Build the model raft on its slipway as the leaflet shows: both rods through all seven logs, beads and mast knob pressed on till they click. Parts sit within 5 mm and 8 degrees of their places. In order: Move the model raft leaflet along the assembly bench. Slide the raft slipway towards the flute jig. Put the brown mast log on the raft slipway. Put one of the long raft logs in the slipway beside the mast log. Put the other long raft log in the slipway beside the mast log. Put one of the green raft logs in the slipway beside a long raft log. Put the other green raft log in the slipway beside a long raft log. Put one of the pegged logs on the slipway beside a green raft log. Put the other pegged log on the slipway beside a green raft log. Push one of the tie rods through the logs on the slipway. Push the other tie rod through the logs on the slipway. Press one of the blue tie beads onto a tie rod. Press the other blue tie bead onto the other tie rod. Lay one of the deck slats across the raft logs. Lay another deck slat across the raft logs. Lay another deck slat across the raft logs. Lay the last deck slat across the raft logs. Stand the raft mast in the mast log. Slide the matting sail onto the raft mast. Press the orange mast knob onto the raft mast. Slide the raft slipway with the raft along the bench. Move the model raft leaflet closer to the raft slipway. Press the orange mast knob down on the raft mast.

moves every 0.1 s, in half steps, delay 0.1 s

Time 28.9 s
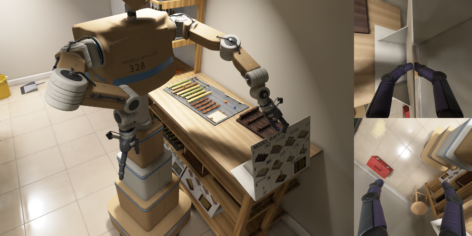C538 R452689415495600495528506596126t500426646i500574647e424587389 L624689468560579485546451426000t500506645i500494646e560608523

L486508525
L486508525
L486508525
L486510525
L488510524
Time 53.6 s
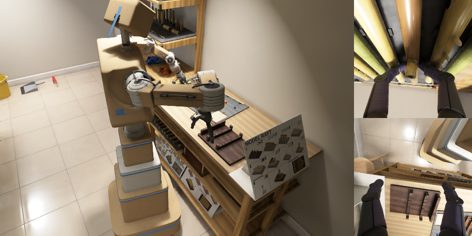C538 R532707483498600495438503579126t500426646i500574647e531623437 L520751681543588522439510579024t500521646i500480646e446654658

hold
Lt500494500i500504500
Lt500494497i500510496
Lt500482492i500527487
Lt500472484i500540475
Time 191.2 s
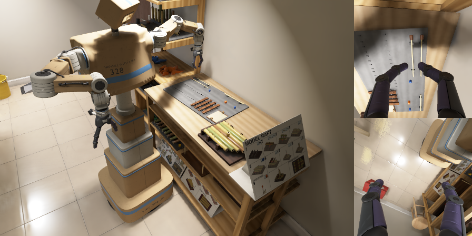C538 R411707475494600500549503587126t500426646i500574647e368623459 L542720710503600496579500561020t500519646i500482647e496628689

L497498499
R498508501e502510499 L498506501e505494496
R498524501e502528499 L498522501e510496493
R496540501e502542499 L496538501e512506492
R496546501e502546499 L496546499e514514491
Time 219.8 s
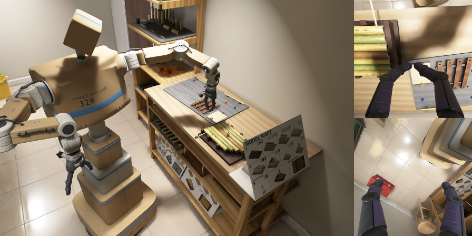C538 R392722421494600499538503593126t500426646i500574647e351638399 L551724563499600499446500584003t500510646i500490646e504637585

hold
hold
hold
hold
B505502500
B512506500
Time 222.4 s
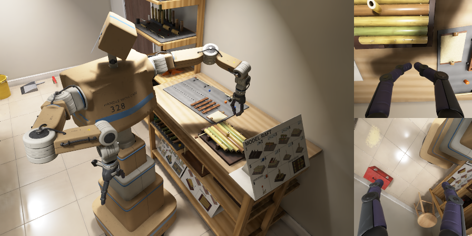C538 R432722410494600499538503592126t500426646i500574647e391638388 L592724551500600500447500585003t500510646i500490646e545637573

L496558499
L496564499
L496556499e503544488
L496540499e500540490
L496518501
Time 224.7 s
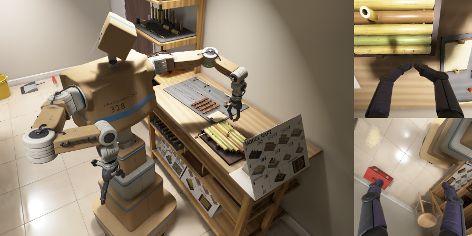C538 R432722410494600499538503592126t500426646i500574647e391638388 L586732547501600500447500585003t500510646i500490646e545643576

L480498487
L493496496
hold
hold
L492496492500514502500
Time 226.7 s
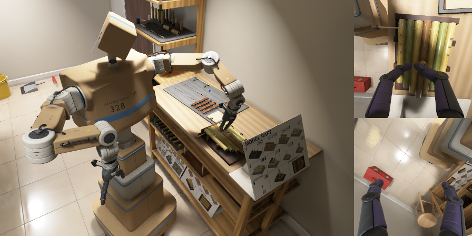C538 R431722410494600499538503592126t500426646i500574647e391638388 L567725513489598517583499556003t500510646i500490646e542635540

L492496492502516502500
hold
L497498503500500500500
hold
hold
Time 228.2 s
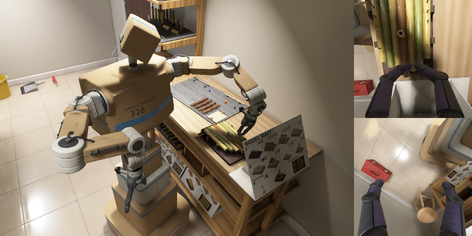C538 R459722401494600500537503593126t500426646i500574647e417638379 L593725504489598518586500550003t500510646i500490646e566635530

B522510501
B514506501
hold
hold
hold
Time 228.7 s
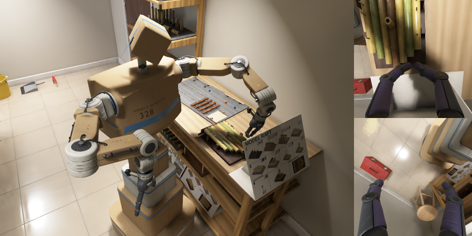C538 R467722398494600499537503593126t500426646i500574647e427637376 L601725502489598518586500551003t500510646i500490646e576635528

hold
hold
hold
hold
hold
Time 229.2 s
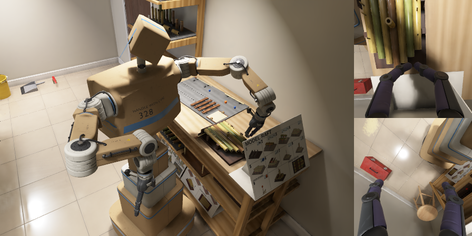C538 R467722398494600499537503593126t500426646i500574647e427638376 L601725501489598518586500551003t500510646i500490646e576635527

hold
hold
L498518501
L498538501
L500548502500498498500
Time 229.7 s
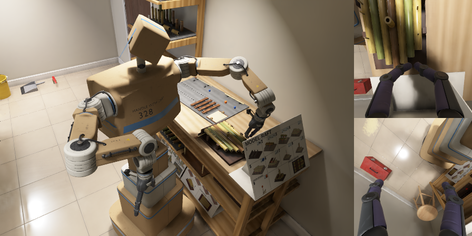C538 R467722398494600499537503593126t500426646i500574647e427638376 L601729501489598518586500551003t500510646i500490646e576638526

L500548500500498498500
L498546500
L498538501
L498522501
hold
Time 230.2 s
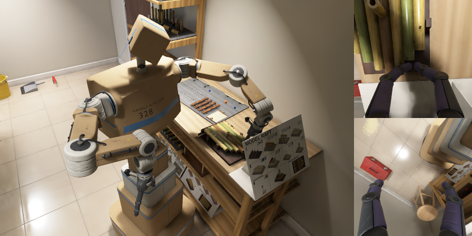C538 R467722398494600499537503593126t500426646i500574647e427638376 L602741501490598518586500551003t500510646i500490646e575646523

hold
hold
L497496503500498500500
hold
hold
L495498505
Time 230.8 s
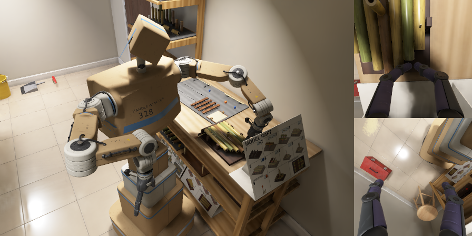C538 R467722398494600499537503593126t500426646i500574647e427638376 L602741501489598518585499552003t500510646i500490646e575646523

hold
L495496505
L494496507
hold
L495498505
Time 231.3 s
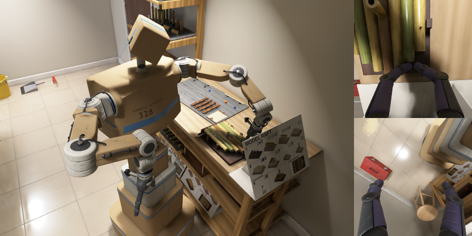C538 R467722398494600499537503593126t500426646i500574647e427638376 L601741502490598518585499552003t500510646i500490646e576646525

L495498505
L495496505
L495496505
L495498505
L495498505
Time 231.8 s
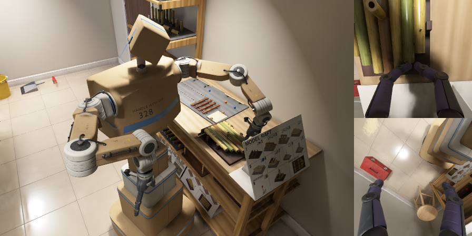C538 R467722398494600499537503593126t500426646i500574647e427638376 L601741503490598518585499552003t500510646i500490646e576645526

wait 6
Li500501500
hold
hold
Li500500501
L502498500
L511498498
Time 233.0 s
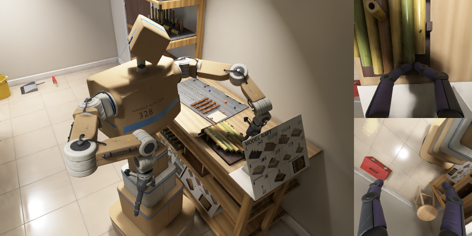C538 R467722398494600499537503593126t500426646i500574647e427638376 L601741503489598518585499552002t500510646i500491647e576645526

L518496502
L525496514
L519496525i500500499
L498498534
L484496531
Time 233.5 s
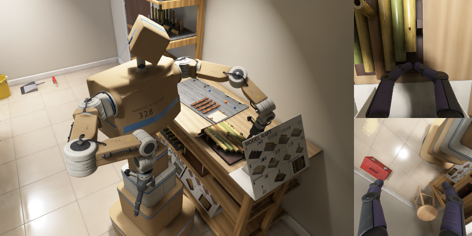C538 R467722398494600499537503593126t500426646i500574647e427638376 L606741505489598518585500552003t500510646i500491647e576647524

L488496518
hold
hold
hold
hold
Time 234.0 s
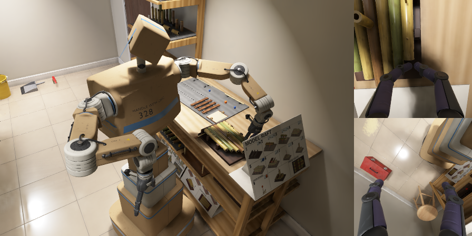C538 R467722398494600499537503593126t500426646i500574647e427638376 L604741509489598518585499552003t500510646i500491646e577645530

hold
L495496503
L495496505
hold
L495498505
L495498505
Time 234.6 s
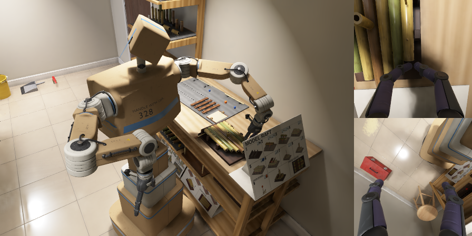C538 R467722398494600499537503593126t500426646i500574647e427638376 L604741509490598518585499552003t500510646i500491646e578645531

L494496507
hold
L495496505
L493496504
L495496505
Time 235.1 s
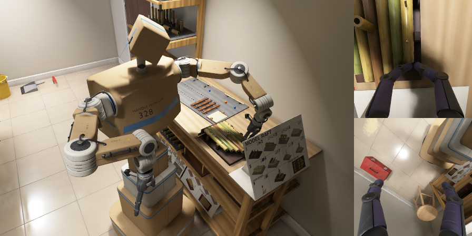C538 R467722398494600499537503593126t500426646i500574647e427638376 L604741511490598518585499552003t500510646i500491646e578645533

L495498505
hold
L498496501
L498496501i500499501
hold
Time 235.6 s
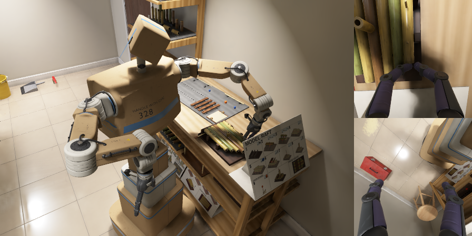C538 R467722398494600499537503593126t500426646i500574647e427638376 L603741511490598518585499552002t500510646i500491646e578645533

hold
hold
hold
L499490494
L503480488502502499500
L502462490
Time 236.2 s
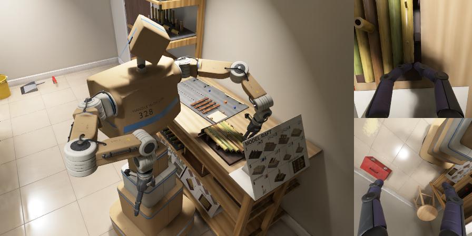C538 R467722398494600499537503593126t500426646i500574647e427638376 L604740510490598518585499552003t500510646i500490647e578644531

L497444495500498500500
L480434489497484497500
L459436480495470495500e500456525
L441460470496456493500e500468525
L430484459494446492500e503490523
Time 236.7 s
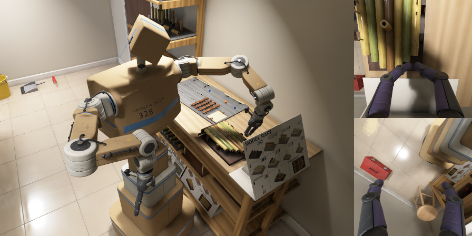C538 R467722398494600499537503593126t500426646i500574647e427638376 L601727506490598516579498561003t500510646i500490647e578636535

L428498456492442492500e502496517
L426500456492440492500e501500506
L424498457494440490500e500504498
L424498455494440488500e499506485
L422498455494440488500e493494468
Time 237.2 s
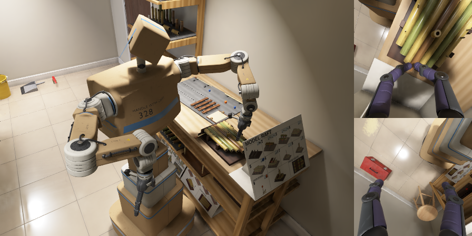C538 R467722398494600499537503593126t500426646i500574647e427638376 L580725493495600505533497594003t500510646i500490647e578634538

L426500456496442489500e489490452
L430498457498442489500e485494441
L439498463498448491500e479488440
L449498472499460494500
L465498482499472496500
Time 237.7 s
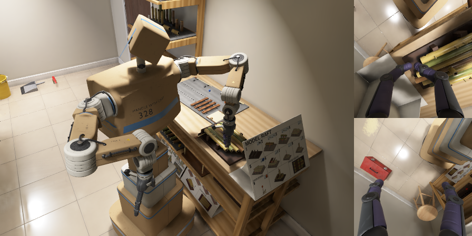C538 R467722398494600499537503593126t500426646i500574647e427638376 L563725483504600502486498599003t500510646i500490647e575631527

L481498492499484498500
hold
hold
hold
hold
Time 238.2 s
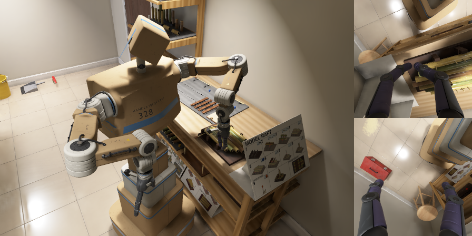C538 R467722398494600499537503593126t500426646i500574647e427638376 L559726480506600503473499596003t500510646i500490647e573631522

hold
L500498502
L502498500
hold
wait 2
B497498504
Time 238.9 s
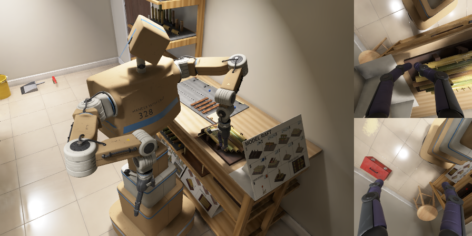C538 R467722398494600499537503593126t500426646i500574647e427638376 L559726480506600503473499596003t500510646i500490647e573631522

B487494515
B473487529
B461481542
B454476551
B450474557
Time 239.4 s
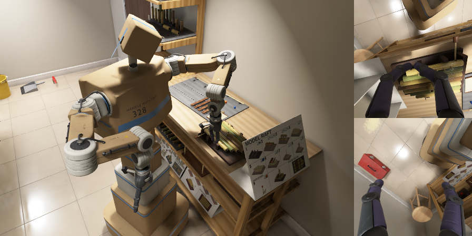C538 R463722405495600499526503596126t500426646i500574647e425638377 L544725497505600503462499593003t500510646i500490647e553631540

B451474556
B457478548
B467483537
B478489524
hold
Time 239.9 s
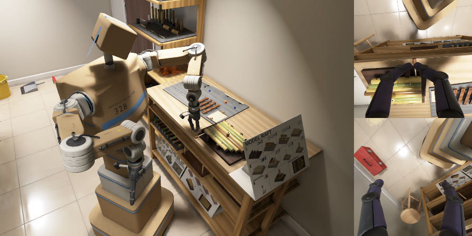C538 R456722412495600498511503599126t500426646i500574647e424638380 L522725516505600504448499585003t500510646i500490647e524631560

hold
hold
hold
hold
E494505
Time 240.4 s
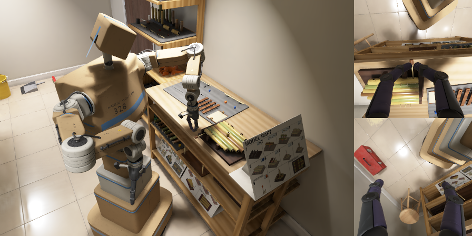C538 R456722412495600498510503599126t500426646i500574647e423638379 L522726516505600504448499585003t500510646i500490647e523631560

R499498502 E473524
E444550
E420571
E413577
E428563
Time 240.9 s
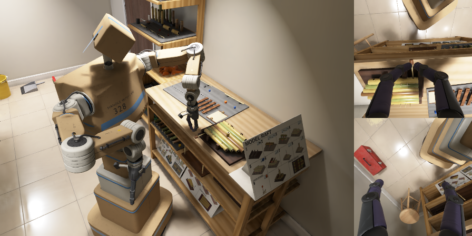C538 R456722412495600498510503599126t500426646i500574647e423638379 L522726516505600504448499585003t500510646i500490647e523631560

hold
hold
hold
hold
hold
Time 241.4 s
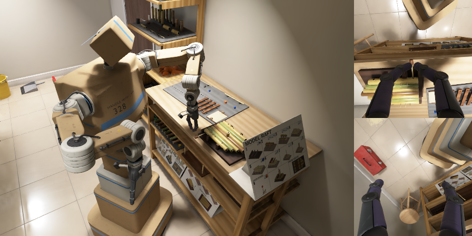C538 R456722412495600498510503599126t500426646i500574647e423638379 L522726516505600504448499585003t500510646i500490647e523631560

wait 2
L498514502
L500530502
L500542502498502500500
L500546502
L500542504498502500500
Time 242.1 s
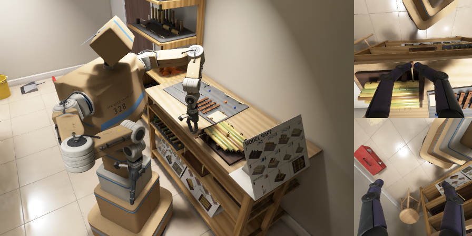C538 R456722412495600498510503599126t500426646i500574647e423638379 L522731516504600504448499586003t500510646i500490647e524635559

L498530502
L498514502
hold
L498498502
hold
